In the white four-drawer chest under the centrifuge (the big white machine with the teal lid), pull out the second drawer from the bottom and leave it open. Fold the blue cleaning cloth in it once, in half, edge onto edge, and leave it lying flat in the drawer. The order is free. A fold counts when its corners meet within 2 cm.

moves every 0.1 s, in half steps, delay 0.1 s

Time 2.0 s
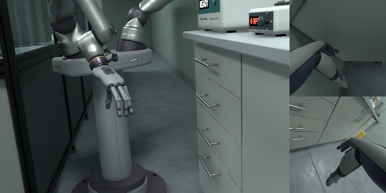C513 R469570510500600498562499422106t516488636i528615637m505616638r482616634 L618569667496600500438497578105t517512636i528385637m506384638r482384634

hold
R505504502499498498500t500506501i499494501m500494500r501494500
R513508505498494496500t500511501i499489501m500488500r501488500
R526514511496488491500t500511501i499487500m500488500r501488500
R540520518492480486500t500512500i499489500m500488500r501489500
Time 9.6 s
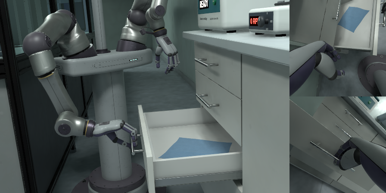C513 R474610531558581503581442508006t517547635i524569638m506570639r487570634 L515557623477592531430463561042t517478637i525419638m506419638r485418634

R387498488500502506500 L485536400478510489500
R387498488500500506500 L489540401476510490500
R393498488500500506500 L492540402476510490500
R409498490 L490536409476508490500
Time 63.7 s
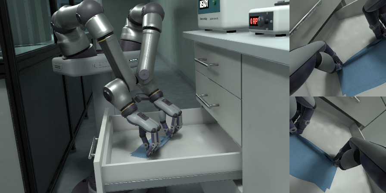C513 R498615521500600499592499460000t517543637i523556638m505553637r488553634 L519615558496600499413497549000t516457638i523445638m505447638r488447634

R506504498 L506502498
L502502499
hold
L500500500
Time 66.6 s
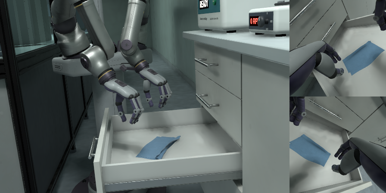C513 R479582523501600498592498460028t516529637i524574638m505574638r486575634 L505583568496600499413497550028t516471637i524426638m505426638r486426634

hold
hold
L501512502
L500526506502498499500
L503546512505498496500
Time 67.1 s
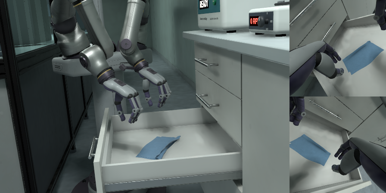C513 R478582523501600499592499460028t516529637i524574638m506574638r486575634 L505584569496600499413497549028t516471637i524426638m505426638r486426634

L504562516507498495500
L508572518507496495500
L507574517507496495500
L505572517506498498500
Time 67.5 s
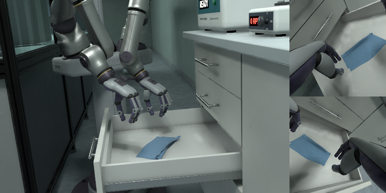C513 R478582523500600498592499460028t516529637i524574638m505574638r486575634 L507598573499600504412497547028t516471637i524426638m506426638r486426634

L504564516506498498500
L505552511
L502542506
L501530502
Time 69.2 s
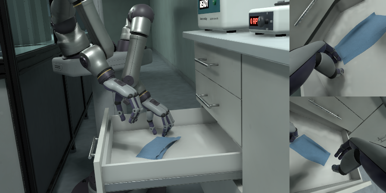C513 R478582523500600499592499460028t516529637i524574638m505574638r486575634 L508617575501600507411497546028t516471637i524426638m505426638r486426634

L490502502
L488502503
L487500505i500500499
L487502505
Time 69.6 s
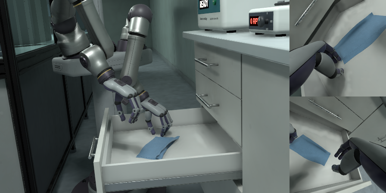C513 R478582523500600499592499460028t516529637i524574638m506574638r486575634 L505617576501600507411497546028t516471637i524426638m506426638r486426634

L489502505
hold
L496500500i500500501
L497496499
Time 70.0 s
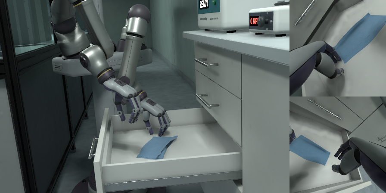C513 R478582523500600499592499460028t516529637i524574638m506574638r486575634 L504617576501600507411497546028t516471637i525426637m506426638r486426634

L500488500
L500474500
L499458498
L501436502498500501500
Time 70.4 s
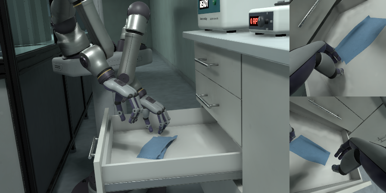C513 R478582523500600499592499460028t516529637i524574638m505574638r486575634 L504612576501600507411497546028t516471637i524426638m505426638r486426634

L503418503494500502500
L504408505493502503500
L504406505492502506500
L502420504492500506500
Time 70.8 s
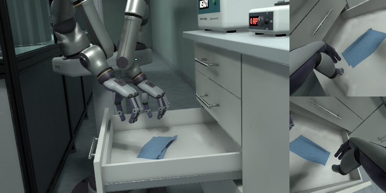C513 R478582523501600499592499460028t516529637i524574638m505574638r486575634 L504593577498600501412497547028t516471637i524426638m506426638r486426634

L499442503
L500472500498500501500
L500490500
hold
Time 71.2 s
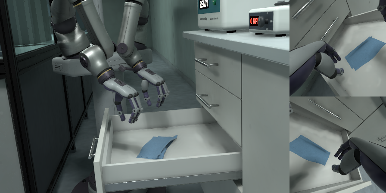C513 R478582523500600499592499460028t516529637i524574638m506574638r486575634 L504585577496600499412497547028t516471637i524426638m506426638r486426634

L500500500
L501504497
L502516495498496501500
L503530492498490501500
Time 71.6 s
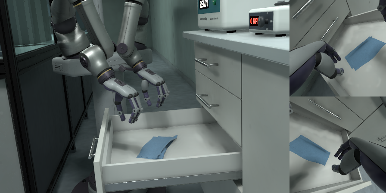C513 R478582523500600499592499460028t516529637i524574638m505574638r486575634 L504586576496600498411497546028t516471637i524426638m506426638r486426634

L505554485496482500500
L506572478493476499500
L507584475491474499500
L506584478492476501500
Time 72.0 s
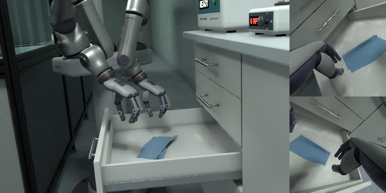C513 R478582523500600498592499460028t516529637i524574638m505574638r486575634 L506600572497600494405499531028t516471637i524426638m506426638r486426634

L507574484494482500500
L505562491496490500500
L503544497
L499526498
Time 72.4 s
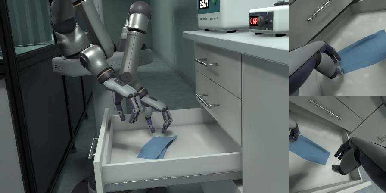C513 R478582523500600498592499460028t516529637i524574638m505574638r486575634 L507614570498600490403500522028t516471637i524426638m506426638r486426634

L500512500
hold
hold
hold
Li499507500
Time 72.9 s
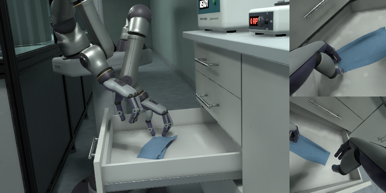C513 R478582523500600499592499460028t516529637i524574638m505574638r486575634 L507615570497599490403500523028t516471637i524426638m505426638r486426634

Li499513496
Li499513496
Li499513496
Li499512495
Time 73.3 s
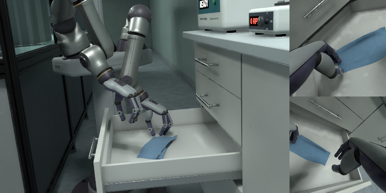C513 R478582523500600499592499460028t516529637i524574638m506574638r486575634 L507615570497599490403500523021t516471637i523440635m506426638r486426634

Li499512494
Li499511494
Li499508495
hold
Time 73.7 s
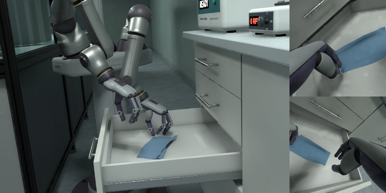C513 R478582523500600499592499460028t516529637i524574638m506574638r486575634 L507615570497599490403500523014t516471637i522455628m505426638r486426634

hold
L496506500
L491510499
L494510500
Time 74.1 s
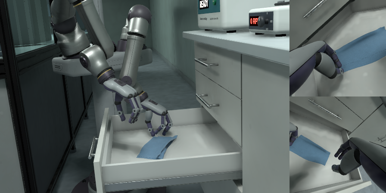C513 R478582523500600499592499460028t516529637i524574638m506574638r486575634 L506616570497599490403500523013t516471637i522456626m505426638r486426634

L498508501
L500506500
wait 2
Lm500506501
hold
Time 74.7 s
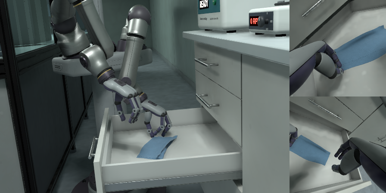C513 R478582523500600499592499460028t516529637i524574638m505574638r486575634 L506617570497599490403499523012t516471637i522456626m506428638r486426634

Lm500506501
Lm500506501
Lm500506501
Lm500506501
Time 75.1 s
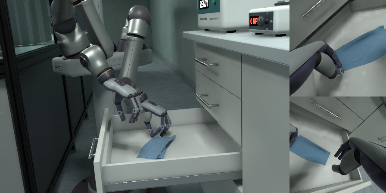C513 R478582523500600499592499460028t516529637i524574638m506574638r486575634 L506617569498599490403500523009t516472637i522456626m505436638r486426634

Lm500506500
Lm500503499
Lm500498499
Lm500494500
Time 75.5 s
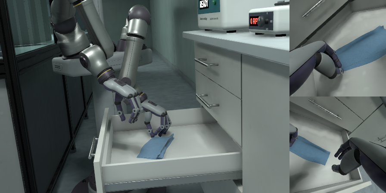C513 R478582523500600499592499460028t516529637i524574638m506574638r486575634 L506617570498599490403500523005t516471637i522456626m505442637r486426634

Lm500494500
hold
Lm500499501
hold
L498504501
L499498503
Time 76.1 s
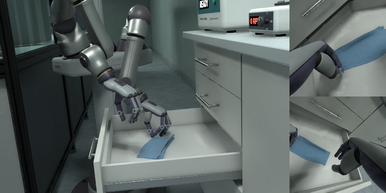C513 R478582523500600499592499460028t516529637i524574638m505574638r486575634 L506617570497599490403500523007t516470637i522456626m505437637r486426634

L500488504m500499501
L507468512
L513454521
L514454523
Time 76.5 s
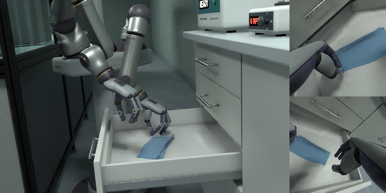C513 R478582523501600499592499460028t516529637i524574638m505574638r486575634 L507612572497599490403500523008t516471637i522456626m506436638r486426634

L509464518
L505482511
L502496504
hold
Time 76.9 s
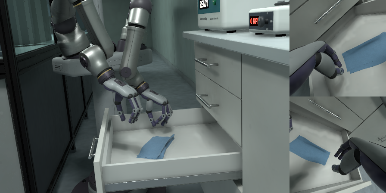C513 R478582523500600499592499460028t516529637i524574638m506574638r486575634 L509606575497599490403500523008t516471637i522456626m505436638r486426634

hold
R496498491 L510500492502502499500t500493500i502480512m500505500r500504500
R492498482 L523500482503506501500t500492500i501481512m500506500r500505500
R489496468 L536502472503512501500i501485509m500506499
R484492457 L545504468505514502500t500493500i500499502m500505499r500505500
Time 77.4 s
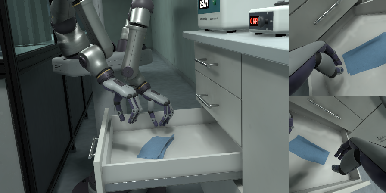C513 R477582520500600499592499460028t516529637i524574638m505574638r486575634 L512606572497600491403499526008t516465637i523440637m505440638r486430634

R482490447 L547508468505514502500t500494500i500505500r500505500
R481490443 L543512469503512501500t500494500m500502500
R481490439 L532518474t500495500i500504500r500505500
R481490439 L520524481500502500500t500495500r500505500
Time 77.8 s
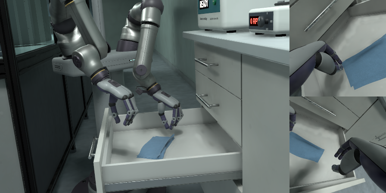C513 R474580509500600499592499460028t516529637i524574638m506574638r486575634 L521609565495600495406497535000t517458637i523443638m505444638r487435634

R483492442 L509528490t500499500i500501500r501506500
R483494449 L500528496t501491497i500506498m500503499r501506500
R487496462 L498524494t502481492i499512495m500505497
R493496477 L496518491t504471486i499518492m500510495r501506500
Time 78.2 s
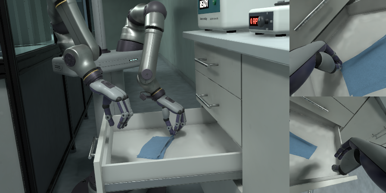C513 R470579498500600499592499460028t516529637i524574638m505574638r486575634 L522614563495600495406497535000t516456637i523444638m505445638r488441634

R498498490 L494510481t504471486i498519491m500510495
L491504473
R499500498 L489500468
L488500470
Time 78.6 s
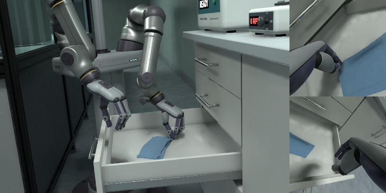C513 R469578495500600499592499460028t516529637i524574638m505574638r486575634 L521616559495600495406497535000t516452636i523445638m506447637r488447634

L490500476
L493500483
L496500491
hold
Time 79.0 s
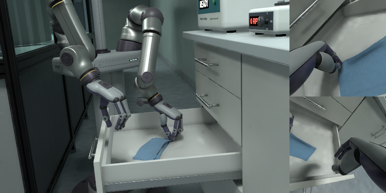C513 R469578495500600499592499460028t516529637i524574638m505574638r486575634 L519616554495600495406497535000t516452636i523445638m506447637r488447634

hold
hold
L502500504
L504500509
L506500515
